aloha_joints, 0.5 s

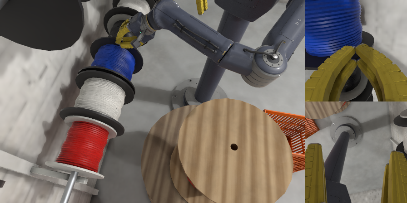R joints 94 27 -65 135 -117 135 -125, 351 -101 1187, 0 0 -100, 12 -99 0, 110. L joints 84 10 -81 96 -137 65 -75, 635 -209 1126, 40 -64 -66, 34 -56 75, 0. Camera 989 298 1719, -35 -33 -88, -68 73 0
[1.474, 0.166, -1.419, 1.668, -2.389, 1.130, -1.302, 0.00, 1.644, 0.480, -1.128, 2.360, -2.048, 2.348, -2.181, 1.00]

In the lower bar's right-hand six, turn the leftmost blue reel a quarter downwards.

[1.406, 0.259, -1.441, 1.802, -2.480, 1.108, -1.237, 0.00, 1.643, 0.481, -1.129, 2.359, -2.048, 2.347, -2.183, 1.00]
